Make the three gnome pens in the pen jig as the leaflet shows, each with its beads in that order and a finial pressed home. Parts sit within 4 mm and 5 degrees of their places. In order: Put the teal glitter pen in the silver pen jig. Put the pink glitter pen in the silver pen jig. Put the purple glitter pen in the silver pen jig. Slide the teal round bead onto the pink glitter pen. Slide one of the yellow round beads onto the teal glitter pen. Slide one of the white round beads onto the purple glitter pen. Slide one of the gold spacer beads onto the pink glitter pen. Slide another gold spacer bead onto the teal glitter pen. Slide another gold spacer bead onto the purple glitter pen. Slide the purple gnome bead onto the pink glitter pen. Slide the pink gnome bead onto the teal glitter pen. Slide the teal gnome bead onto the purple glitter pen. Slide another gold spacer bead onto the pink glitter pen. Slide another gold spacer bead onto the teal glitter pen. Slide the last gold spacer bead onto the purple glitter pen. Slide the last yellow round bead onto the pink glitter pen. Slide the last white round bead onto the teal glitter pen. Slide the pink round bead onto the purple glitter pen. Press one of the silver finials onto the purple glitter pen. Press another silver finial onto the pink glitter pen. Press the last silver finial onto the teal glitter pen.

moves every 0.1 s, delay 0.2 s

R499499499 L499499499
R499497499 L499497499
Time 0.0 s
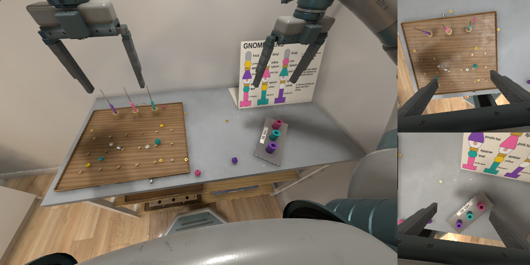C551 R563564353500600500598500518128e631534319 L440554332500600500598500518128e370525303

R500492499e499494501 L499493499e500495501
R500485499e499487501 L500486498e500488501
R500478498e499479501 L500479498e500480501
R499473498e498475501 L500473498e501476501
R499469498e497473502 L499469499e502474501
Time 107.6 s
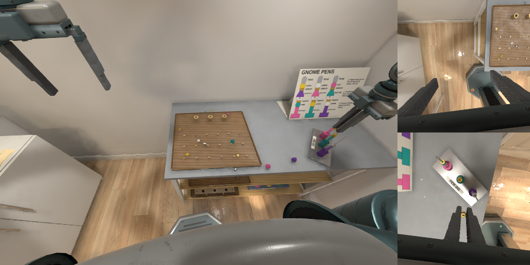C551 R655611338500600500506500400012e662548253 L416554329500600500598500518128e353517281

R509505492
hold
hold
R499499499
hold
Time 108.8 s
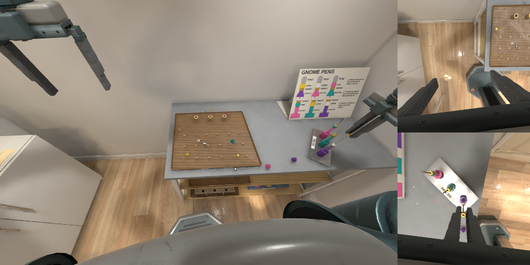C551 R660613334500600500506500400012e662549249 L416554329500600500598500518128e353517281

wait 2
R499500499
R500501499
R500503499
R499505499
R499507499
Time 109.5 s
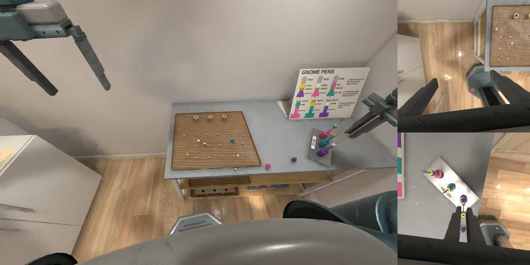C551 R660614334500600500506500400012e662549249 L416554329500600500598500518128e353517281

R499509499
R499517499
R499526499
R499533498
R499533499
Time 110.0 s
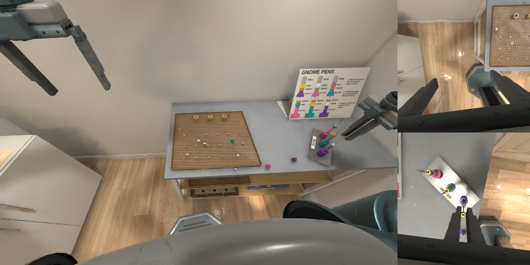C551 R660620334500600500506500400012e662549249 L416554329500600500598500518128e353517281

R499525499
R499514499
hold
hold
hold
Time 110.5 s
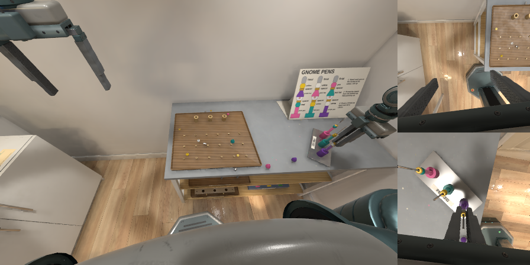C551 R660631334500600500506500400012e662549250 L416554329500600500598500518128e353517281

R499499499500500500526
hold
hold
hold
R495498499
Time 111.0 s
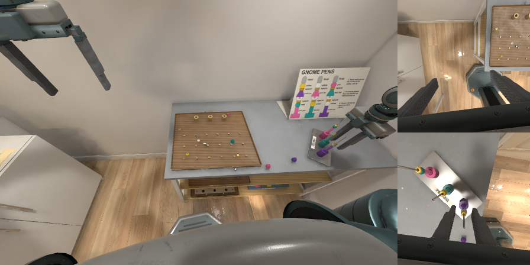C551 R660631334500600500506500400038e662549250 L416554329500600500598500518128e353517281

R486497498
R472501496500499500500
R457509493500498500500e500503502
R447519490500497500495e500504505
R442526487500496500500
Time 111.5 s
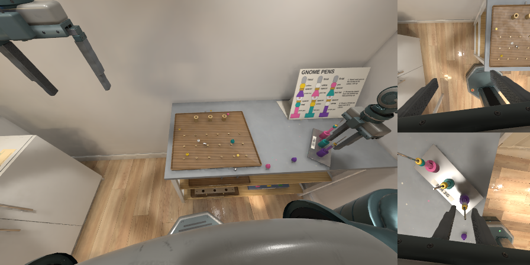C551 R651632333500600500507500400038e662548250 L416554329500600500598500518128e353517281

R441529484500495500500
R442531483500495501500
R450526486
R463519489500497501500
R477510494
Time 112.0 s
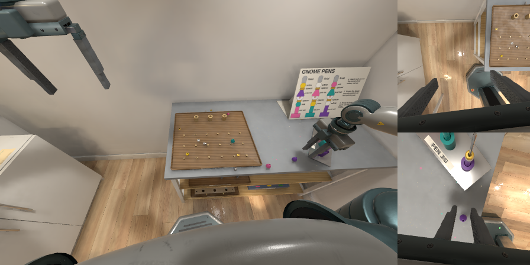C551 R626644327501600499513499401033e662549256 L416553329500600500598500518128e353517281

R489504496
hold
hold
R499499499
hold
R499502499
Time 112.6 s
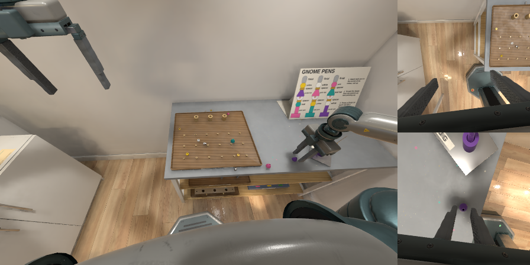C551 R620647326500600499515499401033e662550258 L416553329500600500598500518128e353517281

R499506500
R499512500
R500518500
R500520500
R500516499
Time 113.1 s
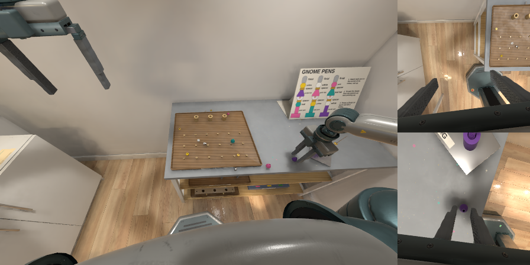C551 R620652326500600499515499401033e661550260 L416553329500600500598500518128e353517281

R499509499
hold
hold
hold
R500499499501500500485
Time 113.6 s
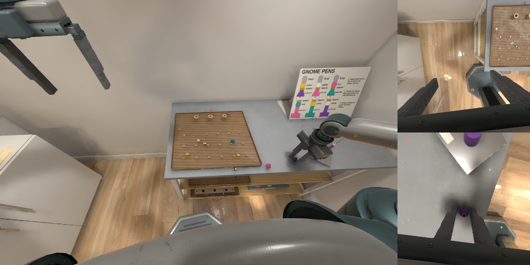C551 R620656326500600499515499401033e661551262 L416553329500600500598500518128e353517281

hold
hold
hold
R499496499500500500496
R499491499
R499486499
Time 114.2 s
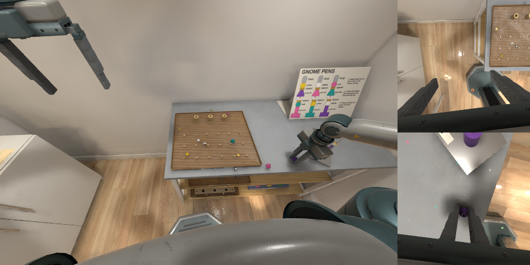C551 R620656326500600500515500401022e661551261 L416553329500600500598500518128e353517281

R500483499
R500486498
R500491499
hold
hold
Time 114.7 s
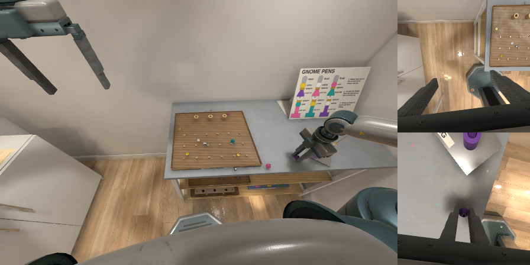C551 R620651326500600500515500401022e661550259 L416553329500600500598500518128e353517281

hold
hold
R503493501
R508486504
R517474510
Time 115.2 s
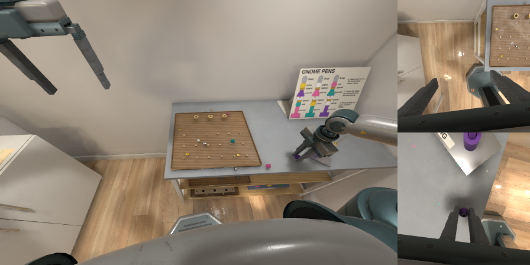C551 R621650326500600500515500401022e661550259 L416553329500600500598500518128e353517281

R525464514
R532456518e501500494 Le499501501
R535453521e500502498
R536453523
R536455523
